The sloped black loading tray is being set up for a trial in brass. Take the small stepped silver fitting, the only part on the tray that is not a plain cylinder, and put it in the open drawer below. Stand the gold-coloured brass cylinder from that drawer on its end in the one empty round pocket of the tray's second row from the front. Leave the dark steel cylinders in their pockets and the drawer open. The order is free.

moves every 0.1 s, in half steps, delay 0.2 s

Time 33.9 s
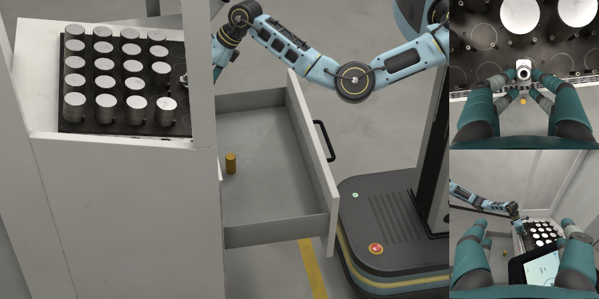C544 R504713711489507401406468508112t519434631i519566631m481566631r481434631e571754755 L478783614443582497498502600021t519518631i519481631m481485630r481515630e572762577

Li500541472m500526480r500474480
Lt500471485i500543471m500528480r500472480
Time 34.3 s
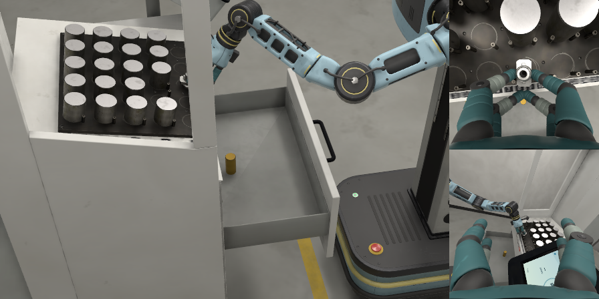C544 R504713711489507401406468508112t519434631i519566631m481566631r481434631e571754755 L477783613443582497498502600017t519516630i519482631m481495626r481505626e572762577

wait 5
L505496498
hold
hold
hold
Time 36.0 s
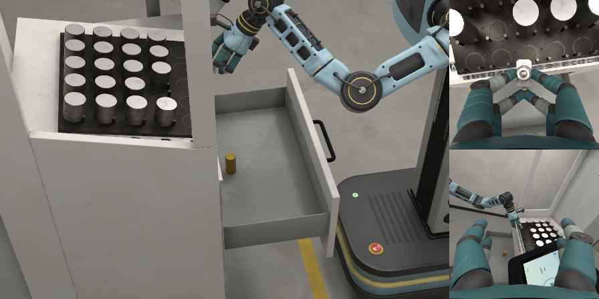C544 R504713711489507401406468508112t519434631i519566631m481566631r481434631e571754755 L492772611444583498501503600017t518516630i519482631m481495626r481505626e574763570

L583588448499500484500
L558608447501498485500
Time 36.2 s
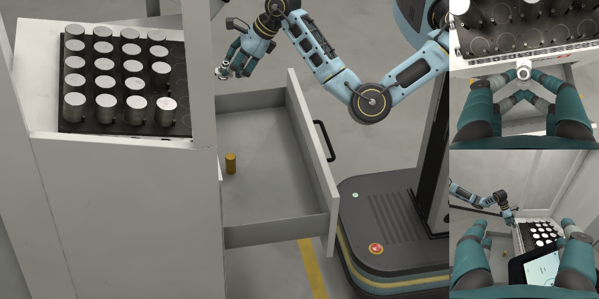C544 R504713711489507401406468508112t519434631i519566631m481566631r481434631e571754755 L503774607446584498502503600017t518516630i519482631m481495626r481505626e579767564

L532622447502496483500e560538461
L515628449503496486500
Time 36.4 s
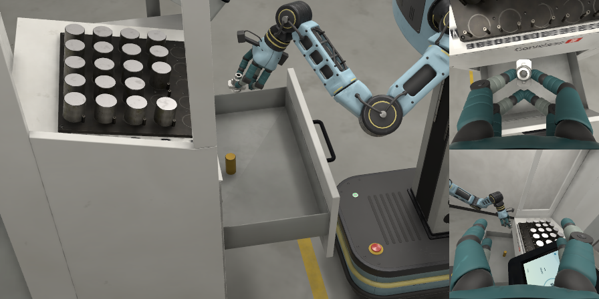C544 R504713711489507401406468508112t519434631i519566631m481566631r481434631e571754755 L508780604448585499502503600017t518516630i519482631m481495626r481505626e585771559

L504630453503496486500
L499630457502496487500
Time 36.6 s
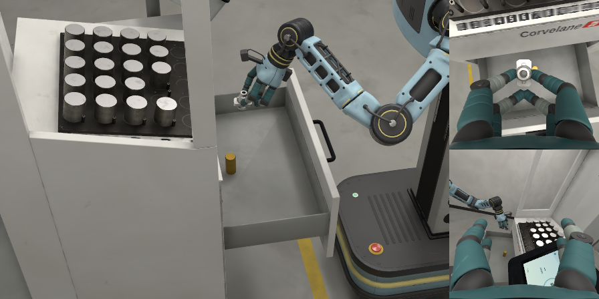C544 R504713711489507401406468508112t519434631i519566631m481566631r481434631e571754755 L512793598453588499501502600017t518516630i519482631m481495626r481505626e590775555

L498632463503496490500
L498634468502494492500
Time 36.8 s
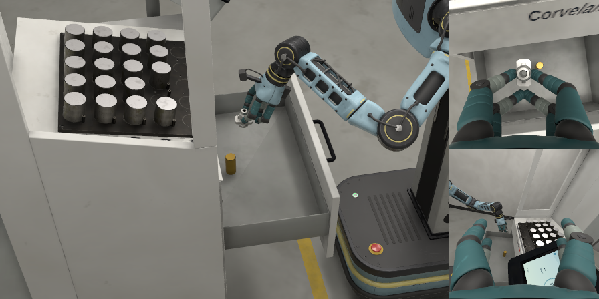C544 R504713711489507401406468508112t519434631i519566631m481566631r481434631e571754755 L512804595457590499500501600017t518516630i519482631m481495626r481505626e594778553

L499636475e522526509
L499634479500496496500e515524514
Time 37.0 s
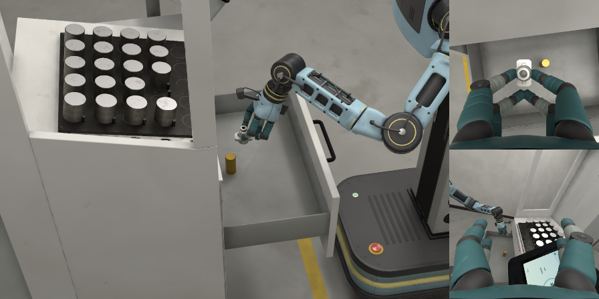C544 R504713711489507401406468508112t519434631i519566631m481566631r481434631e571754755 L511816592460592499499501600017t518516630i519482631m481495626r481505626e597780553

L501632485e512524520
L501626489e510524525
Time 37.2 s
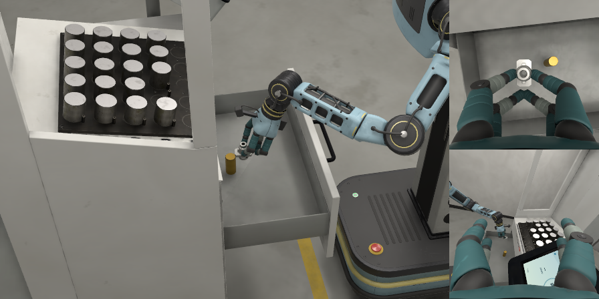C544 R504713711489507401406468508112t519434631i519566631m481566631r481434631e571754755 L511828589462592499497500600017t518516630i519482631m481495626r481505626e599783554

L504612493
L504594496
